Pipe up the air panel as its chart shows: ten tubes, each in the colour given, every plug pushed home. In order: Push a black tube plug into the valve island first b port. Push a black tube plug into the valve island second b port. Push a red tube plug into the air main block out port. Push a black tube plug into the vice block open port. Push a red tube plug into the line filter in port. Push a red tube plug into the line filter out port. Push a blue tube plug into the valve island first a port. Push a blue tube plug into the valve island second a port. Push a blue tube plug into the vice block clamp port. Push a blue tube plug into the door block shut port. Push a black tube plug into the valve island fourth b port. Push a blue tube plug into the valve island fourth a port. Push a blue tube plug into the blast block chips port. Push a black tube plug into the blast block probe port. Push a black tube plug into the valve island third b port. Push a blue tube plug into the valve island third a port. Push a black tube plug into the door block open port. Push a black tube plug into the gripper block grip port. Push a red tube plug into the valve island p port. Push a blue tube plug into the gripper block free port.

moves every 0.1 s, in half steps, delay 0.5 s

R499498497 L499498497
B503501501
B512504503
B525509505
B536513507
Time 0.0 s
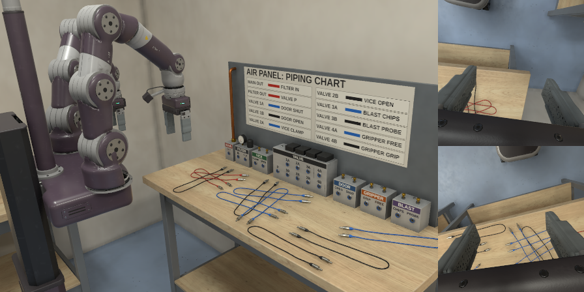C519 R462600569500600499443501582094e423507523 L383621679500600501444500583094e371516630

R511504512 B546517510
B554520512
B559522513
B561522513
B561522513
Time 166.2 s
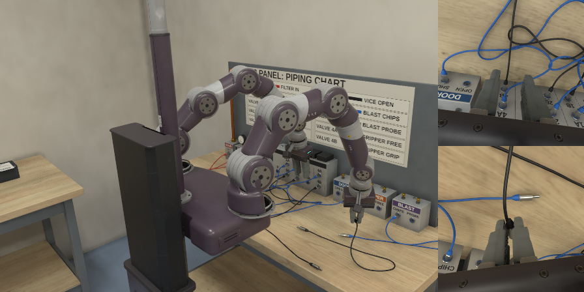C519 R608682559506596529403499524012e570567528 L573664626515598513437499577032e515562600

R559526513499518497500
R531524514501506496500
R511512510
R501502503
R497498501
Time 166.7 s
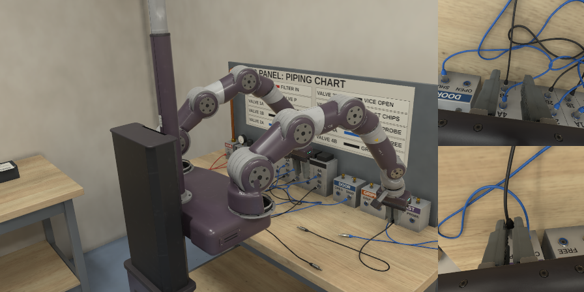C519 R639684556520596521431499572012e581577528 L573664626515598513437499577032e515562600

hold
R497498501
hold
R497496501
hold
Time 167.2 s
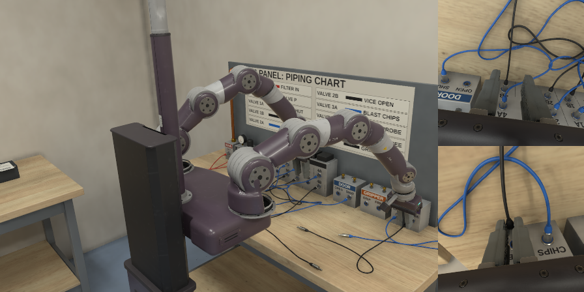C519 R648689558523596519437500577012e585587529 L573664626515598513437499577032e515562600

hold
R497496501
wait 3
R500498500
R504496501497500501500
R507496504
R508496509
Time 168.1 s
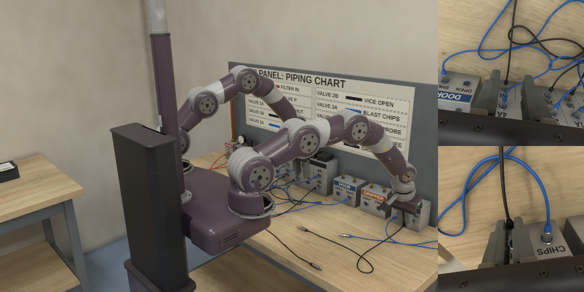C519 R648689558523596519436500577012e585587530 L573664626515598513437499577032e515562600

R508498509501502498500
R508496509
R504496506
hold
hold
R510496509
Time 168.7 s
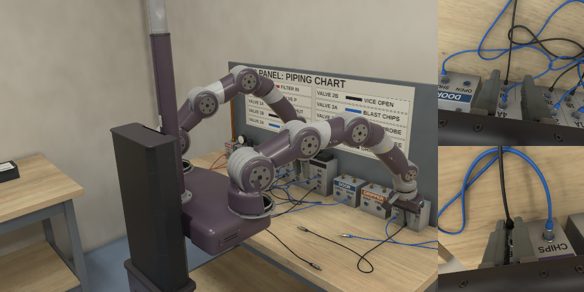C519 R650689559522596518436500577012e585589530 L573664626515598513437499577032e515562600

R515496513503500497500
R516496516
R518494516504500495500
R518494516
hold
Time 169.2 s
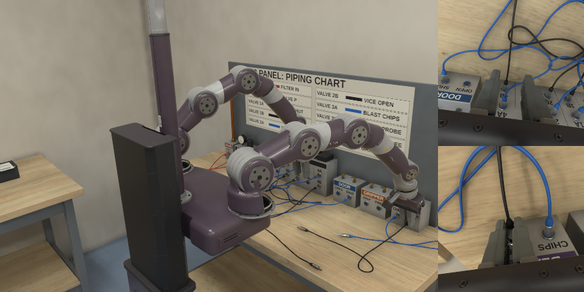C519 R651689560522596518437500578012e585590531 L573664626515598513437499577032e515562600

R506496506
R501496503501500496500
R496496499501500498500
R492496498500500500500
R492496498
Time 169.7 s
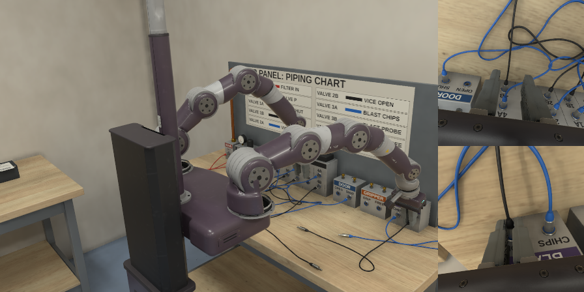C519 R653689561522596518437499578012e586594531 L573664626515598513437499577032e516562600

hold
hold
R496496499500500500500
hold
hold
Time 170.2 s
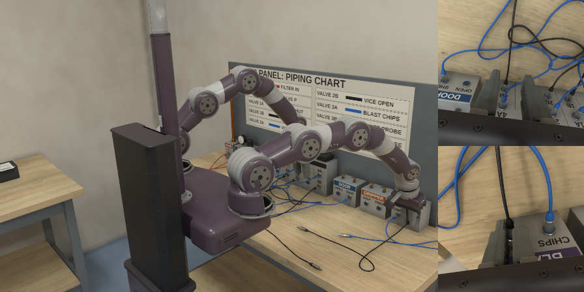C519 R653689561522596518437500578012e586592531 L573665626515598513437499577032e516562600

hold
R494496498500500500520 L476498509500512500500
R492492498 L452498518500526500500
R482474490498498499500 L433496527501546498500
R467458485498492499500 L423496532501560498500
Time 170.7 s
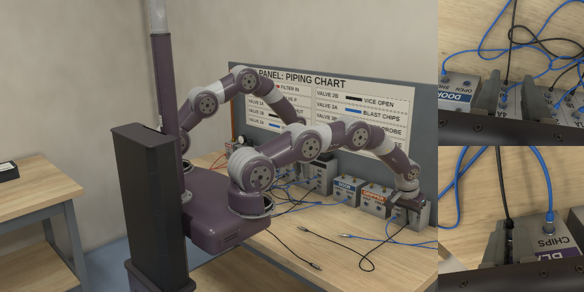C519 R653689561522596519437500578012e586592531 L573664626515598513437499577032e515562600

R449450482500480500500 L421498531499568497500
R434452483499466502500 L426498529499572497500
R420458487497452501500 L427498525499574497500
R411468488497442501500 L427498525499574497500
R404474490499434504500 L424498526499574497500
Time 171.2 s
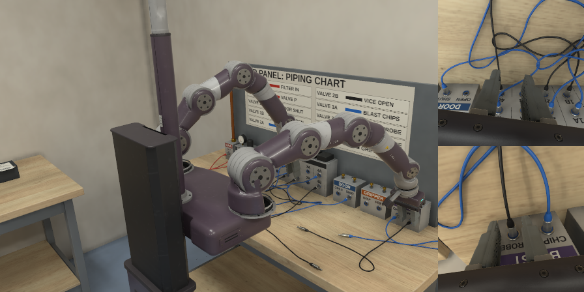C519 R651686560522596518436500577032e585589531 L563664630519598509458499591032e511558603

R404478492499430504500 L422498527499572497500
R404480492497428501500 L419498529499568497500
R406482491497428501500 L424498528499558497500
R405482488499428502500 L436498523500542500500
R403480488499428502500 L455498517500528500500
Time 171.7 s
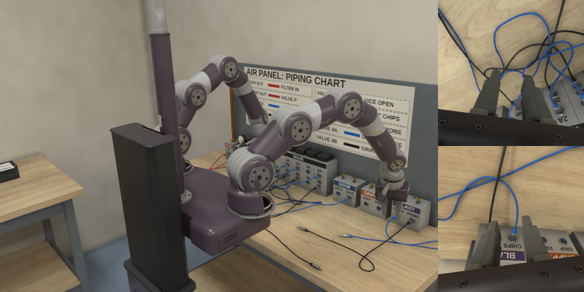C519 R632675556514596525411501546032e578570527 L543664637523597495521500598032e499554613

R399480487497426501500 L474498509
R398480484497428501500
R400480485497436501500
R406480485499446502500
R424484488499462502500
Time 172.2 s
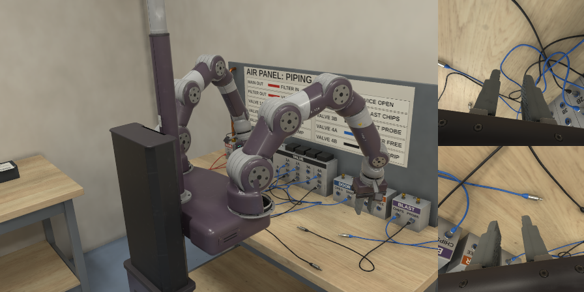C519 R607670554496596527401501483032e570560524 L525664645520597483566500575032e488554621

R448488492499476502500
R472492495499488502500
hold
hold
R499500497
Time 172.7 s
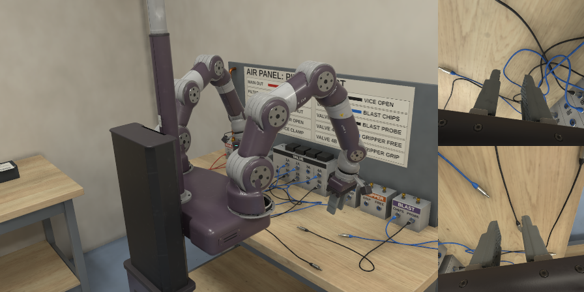C519 R583665551483597520425501433032e559550524 L523664645519597482569500573032e487554622

B500501500
B500509501
B500524501
B499539501
B499549501
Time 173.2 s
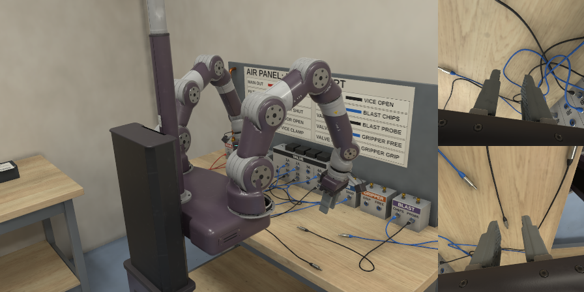C519 R578664550481597518431500428032e556548524 L523664645519597482569500573032e487554622

L491502508 B499553501
B499548500
B499537500
B499520501
hold
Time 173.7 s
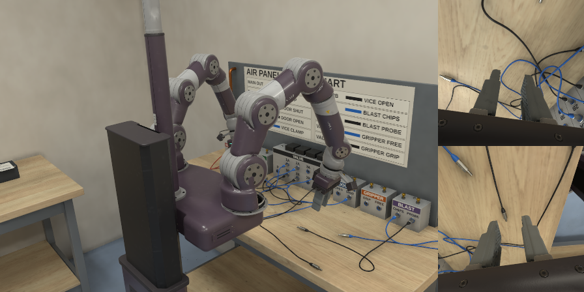C519 R571664559481596518431500428032e550548531 L516664654518597483569500573032e481554629

hold
hold
hold
hold
hold
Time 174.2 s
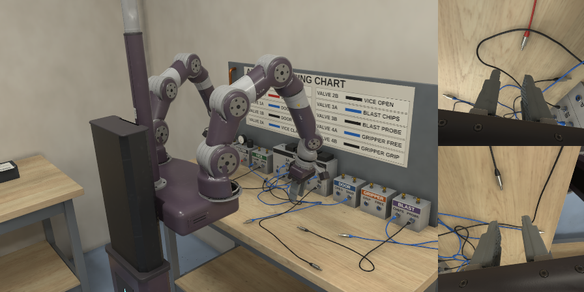C519 R557664575481597517431500427032e536548548 L502664670519597482568500573032e467554645

hold
hold
R513522494502500501500
R523548493505500504500
R535570490506500506500
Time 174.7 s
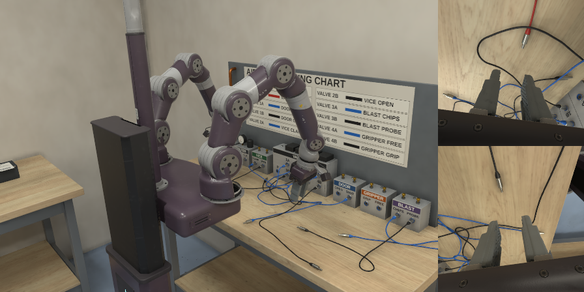C519 R558664574481597518431500427032e536548548 L502664669519597483568500573032e467554645

R540576488508502507500
R533566488507502504500
R524544491506500502500
R510520495502500501500
hold
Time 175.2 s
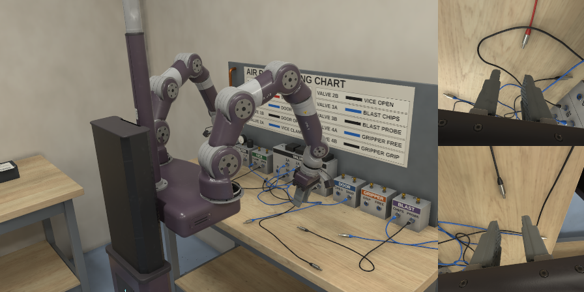C519 R561671573479596520431500427032e541553548 L502664669519597483568500573032e467554645

R498500499
hold
hold
hold
R501498498
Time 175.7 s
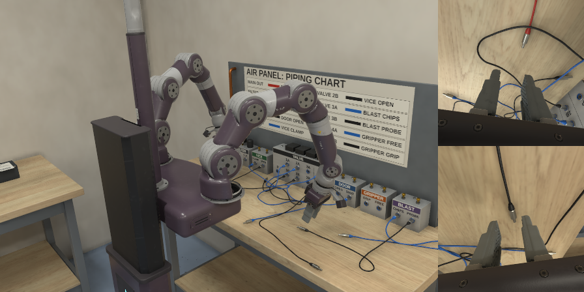C519 R568684571475594524431500428032e552567547 L503664669519597483568500573032e467554645

hold
R499498497
hold
hold
hold
R492518504
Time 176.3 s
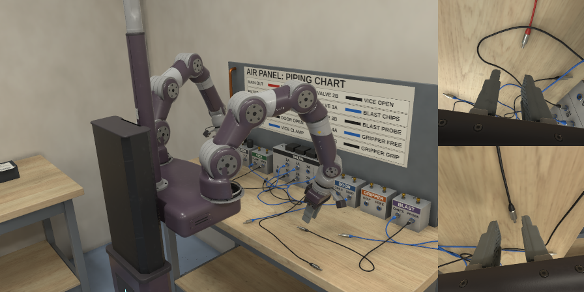C519 R568684571475594524431500428032e552567547 L503664669519597483568500573032e467554645

R487536508501498498500
R484546510
R485544508500498500500
R488534505
R495520503
R498512499
R498508499
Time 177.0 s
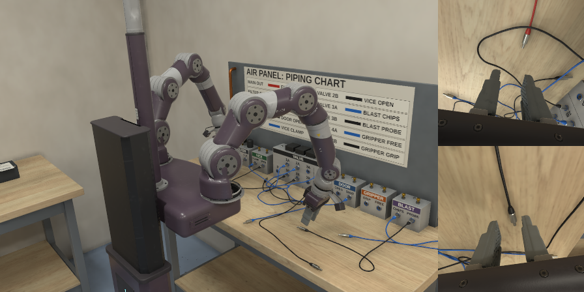C519 R567688572475594524431500427032e553570548 L503664669519597483568500573032e467554645

R498504499
hold
hold
R498502499500500500469
R498500499
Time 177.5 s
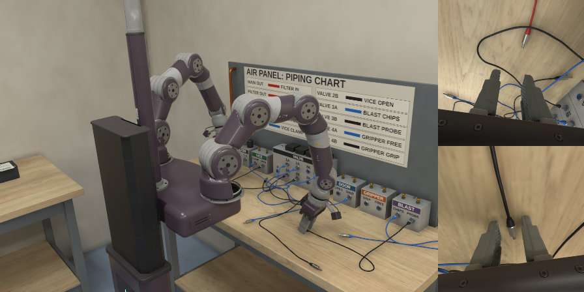C519 R564696573475594523432500427032e555576550 L503664669519597483568500573032e467554645

hold
hold
hold
hold
R497478503500502500500
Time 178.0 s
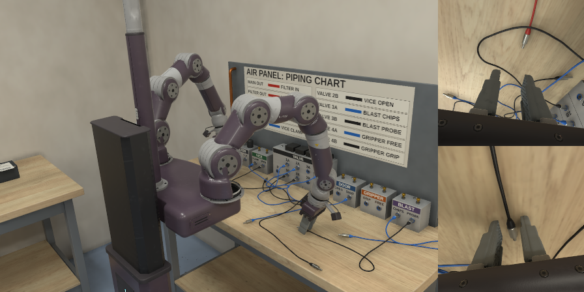C519 R565696573475594523432500427014e555577550 L503664669519597483568500573032e467554645

R497454510500506500500
R498444527499514497500
R496448545495524496500
R496456570492538493500
R496464591488548492500
R497470602488558492500
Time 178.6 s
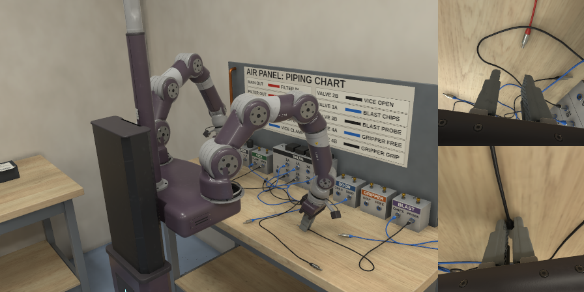C519 R565694574476594524431500428012e554575551 L503664669519597483568500573032e467554645

R497474606489566494500
R499476602490570497500
R500478599494570498500
R502476597500570500500
R502476597506570500500
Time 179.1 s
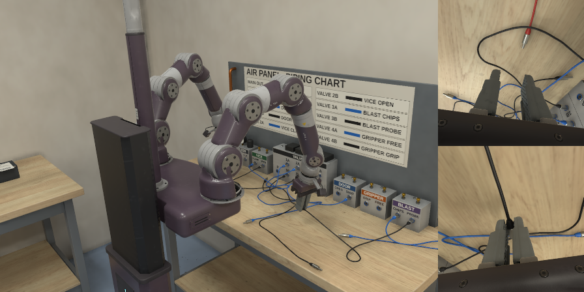C519 R564682591489597521412500453012e545564559 L503664669519597483568500573032e467554645

R503478595511570499500
R508480593511568497500
R517486583514560494500
R529496572513550492500
R540512557513542494500
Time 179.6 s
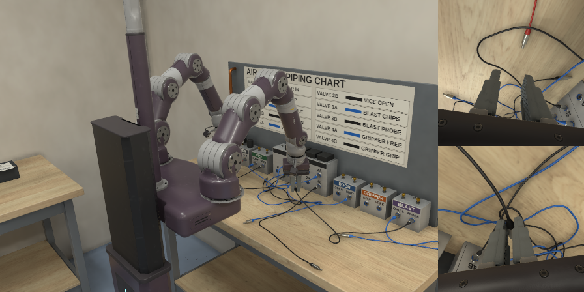C519 R565676618503598517401501514012e536562576 L503664669519597483568500573032e467554645

R545526542511536493500
R540546525509530492500
R527558515506524494500
R515556505503514497500
R507542498
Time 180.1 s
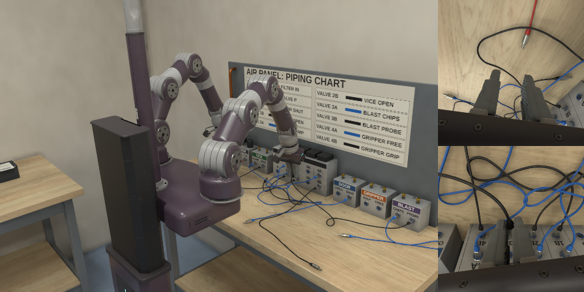C519 R569674641518596521422501563012e531568585 L502664669519597483568500573032e467554645

R502524494
hold
hold
hold
hold
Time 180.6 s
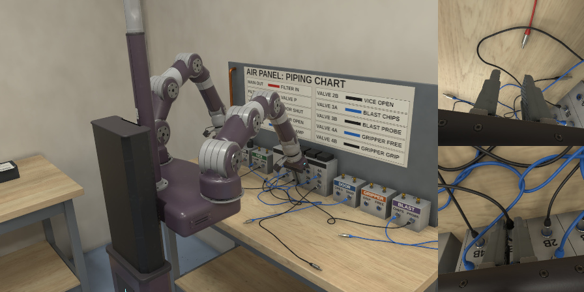C519 R577686647527594521437500577012e533583591 L503664669519597483568500573032e467554645

hold
hold
R501500496
hold
hold
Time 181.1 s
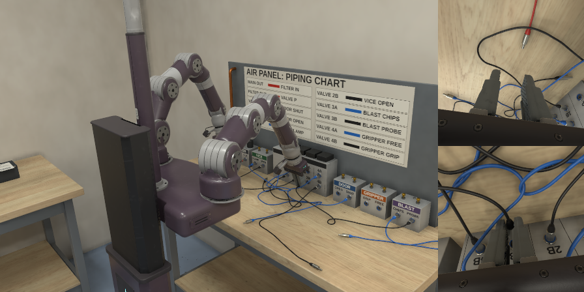C519 R577688646527594522437500577012e533585591 L503664669519597483568500573032e467554645

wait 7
R504496501
R508496502
R511498506
R512498508502502501500
R512498508
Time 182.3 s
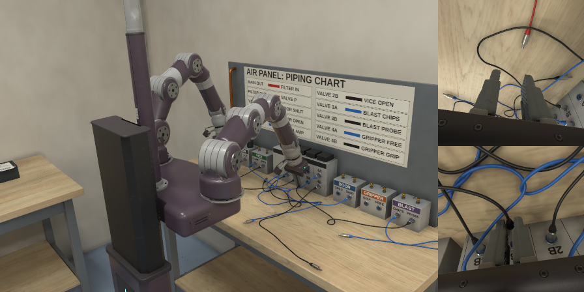C519 R577689646527594521437500577012e534585591 L503664669519597483568500573032e467554645

R510496507503500499500
R507496504
hold
hold
R511498506
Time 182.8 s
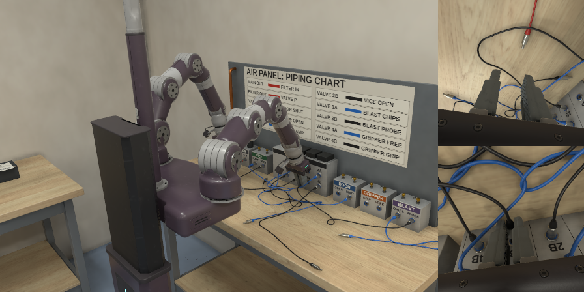C519 R579688648526594521437500578012e534587592 L503664669519597483568500573032e467554645

R515498511
R517498512503500497500
R520496515504500495500
hold
hold
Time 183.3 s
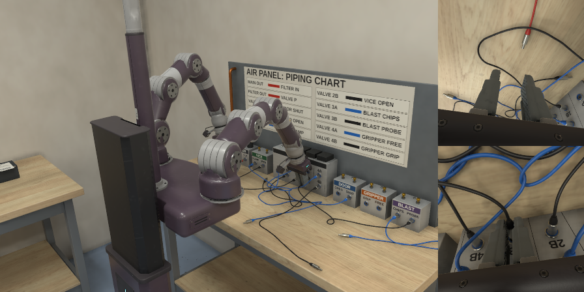C519 R580688649526594522437500578012e535588592 L502664669519597483568500573032e467554645

R507496504
R502498501503500499500
R497498497
R494498494500500500500
hold
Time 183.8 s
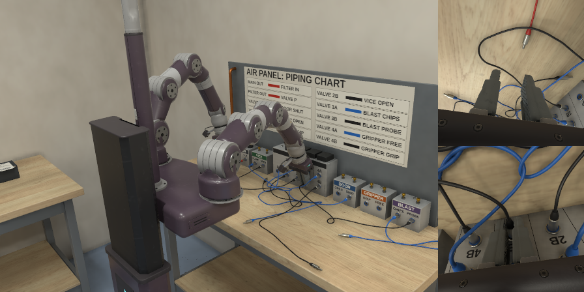C519 R582688650526594521437500578012e536592592 L502664669519597483568500573032e467554645

hold
hold
R497496497500500500500
hold
hold
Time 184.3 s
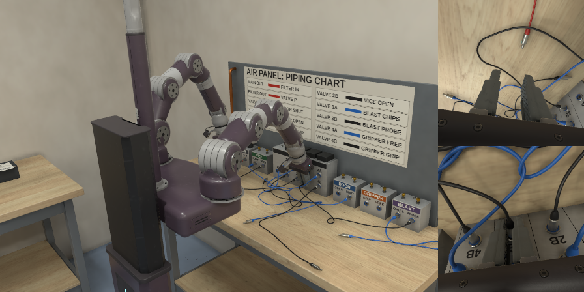C519 R582688650527594522437500578012e536590592 L503664669519597482568500573032e467554645

hold
R497496495500500500520
hold
hold
hold
R496490494
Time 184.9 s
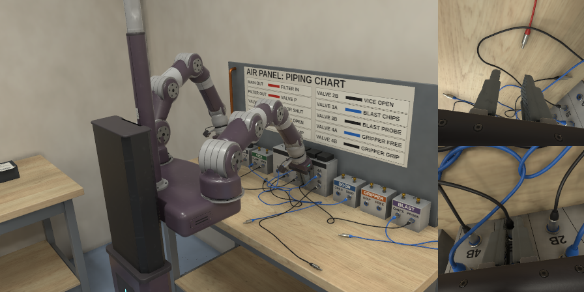C519 R582688650527594522437500578012e535590592 L503664669519597483568500573032e467553645

R483468486
R473444474
R470426461499496502500
R476424450499490502500
R490438440499480502500
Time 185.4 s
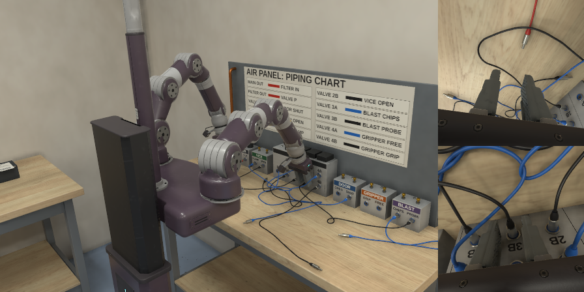C519 R582688650527594522437500578032e535590592 L502664669519597483568500573032e467554645

R503460432497472501500
R519476422497466501500
R528490412497458501500
R532496405497452501500
R532498401497446501500
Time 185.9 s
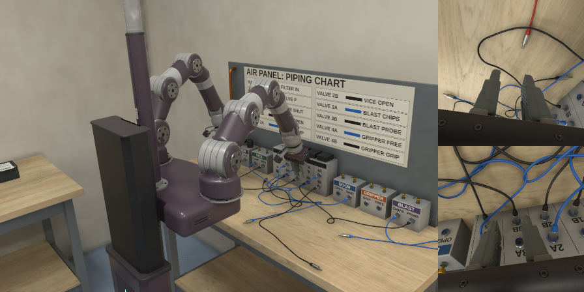C519 R576672641526594524433499574032e532572587 L502664669519597482568500573032e467554645

R531498397496438499500
R534498393496432499500
R535500390498430499500
R534502389497430501500
R534506389496430499500
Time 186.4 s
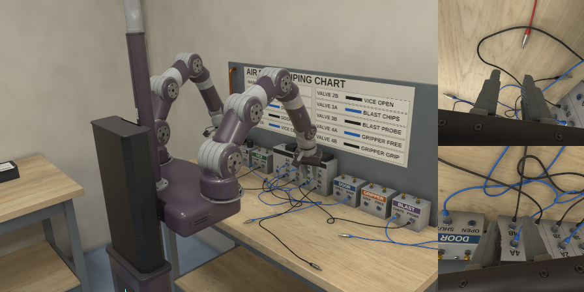C519 R582668620515594530410500545032e538561573 L503664669519597482568500573032e467554645

R535514383496430499500
R538526382496432499500
R537538384496436499500
R534548395497446497500
R527554410497456497500
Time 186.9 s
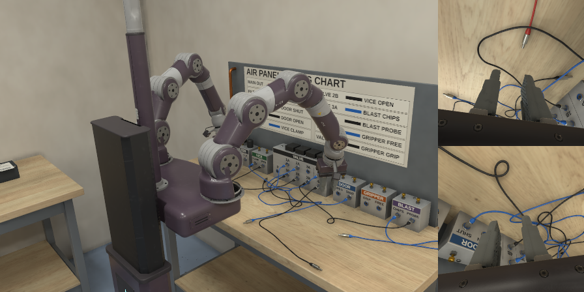C519 R591668592495595532401500484032e549561555 L503664669519597483568500573032e467554645

R518550438497470497500
R508540467496482499500
R503522484
hold
R498500499
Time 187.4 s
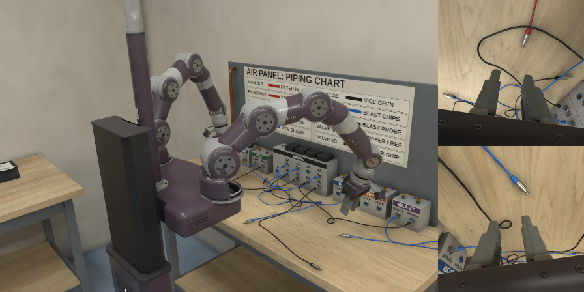C519 R600677563480595524425501434032e561572541 L503664669519597483568500573032e467554645

hold
R498500499
R491514501498492499500
R484532505498482499500
R483542507499482497500
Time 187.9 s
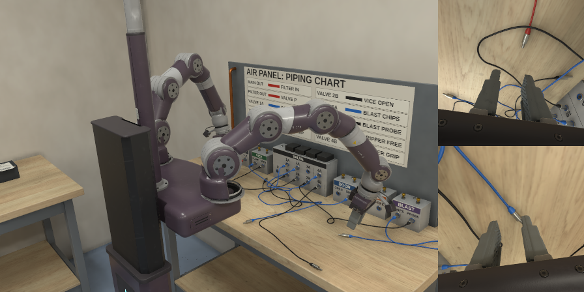C519 R602685557478595520433500426032e565580538 L503664669519597483568500573032e467554645

R486542506499486497500
R488532505
R491522501500498500500
R496514501
R498508499
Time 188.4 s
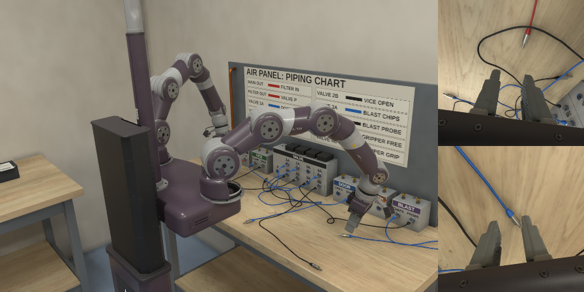C519 R600689558477596518439500421032e566583539 L503664669519597483568500573032e467554645

R498504499
hold
hold
R498502499500500500469
hold
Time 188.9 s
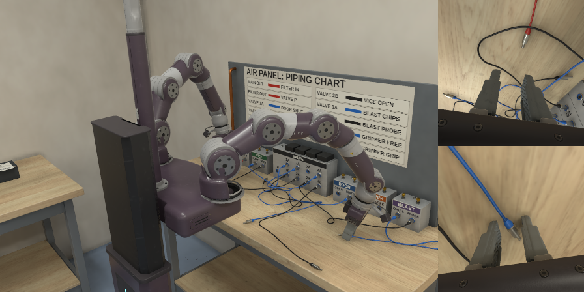C519 R598697558476596516442500418032e567588541 L503664669519597483568500573032e467554645

R498500499
hold
hold
hold
R497474503500502500500
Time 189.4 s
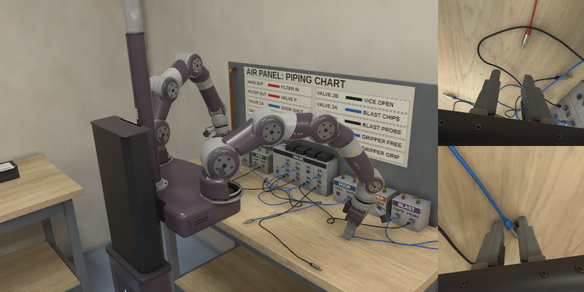C519 R599697558477596516442500418012e567589541 L503664669519597483568500573032e467554645

R495448509500506500500
R490426526500518500500
R482418544502532501500
R473418565502544501500
R468424580501554503500
R464438591501560503500
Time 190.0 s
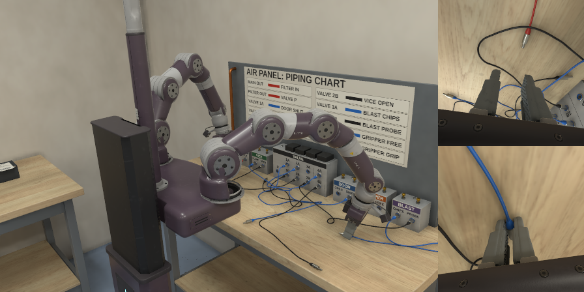C519 R598695559477596516442500419012e566587541 L503664669519597483568500573032e467554645

R464452598502566501500
R464468598502568501500
R465482596502568501500
R466492594502568501500
R466496594502568501500
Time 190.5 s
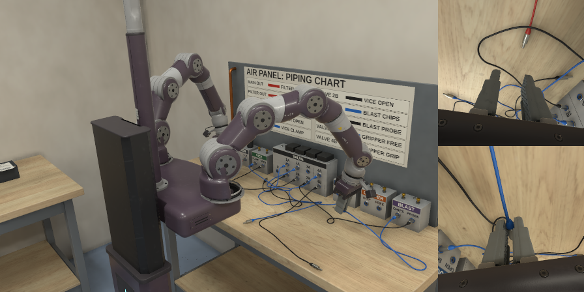C519 R594676572484596523419501441012e558569546 L503664669519597483568500573032e467554645

R465498596502568501500
R462500597502568501500
R462504599503566499500
R462508599503562499500
R464514600502556501500
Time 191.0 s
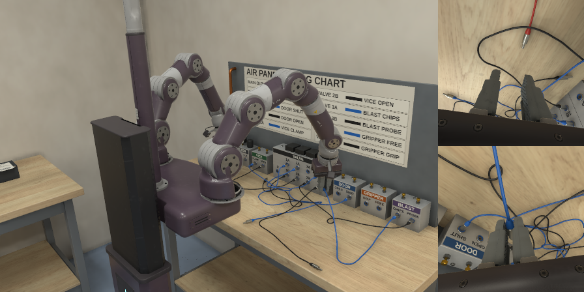C519 R586669598500596528400501498012e546560558 L503664669519597483568500573032e467554645

R469520597502548501500
R485524586503536499500
R505524571503524499500
R518518550503512499500
R522512530
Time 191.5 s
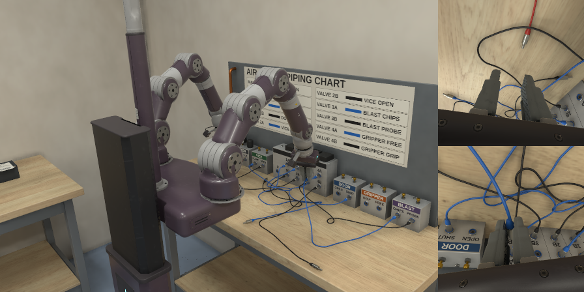C519 R576670623517596523417501556012e536561576 L503664669519597483568500573032e467554645

R517506514
hold
hold
hold
R503494499
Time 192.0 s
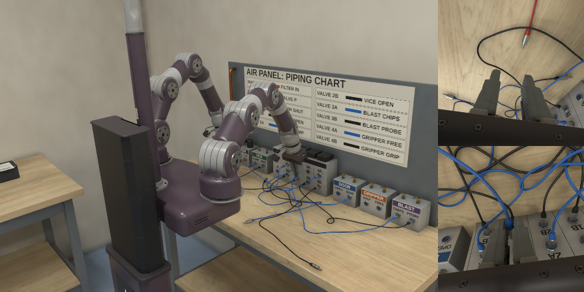C519 R574676644523596517437501577012e532575589 L503664669519597483568500573032e467554645

R504492499
R508494501501500503500
R508496502
R510496503
R511496506
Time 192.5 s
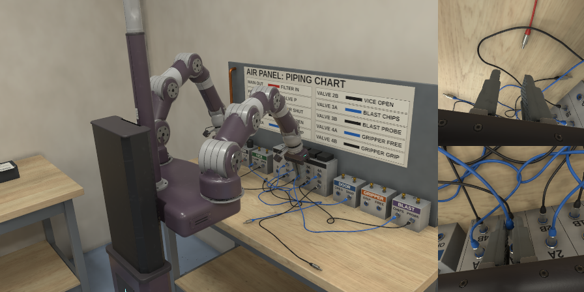C519 R576677646523596518437501577012e533578589 L502664669519597483568500573032e467554645

R510498507
R510498507
R507498504503500499500
hold
hold
